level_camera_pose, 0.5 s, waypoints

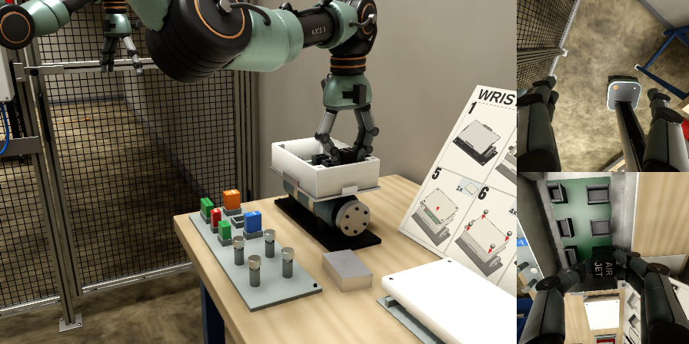R 157 245 757, 4 100 2, 92 -4 39, 25, tips 0 -21 144, 12 22 146, -12 22 146. L -385 142 1247, 0 100 0, 80 0 -61, 126, tips 0 75 145, 12 -74 147, -12 -74 147. Base. Camera 384, 0 34 94, 100 1 0
R539561439504600502592496539025t500500500i500500500m500500500 L404535562500600500580500439126t500500500i500500500m500500500 B500500500

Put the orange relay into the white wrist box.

R539564439503600502592496539010t500530485i500472488m500471487
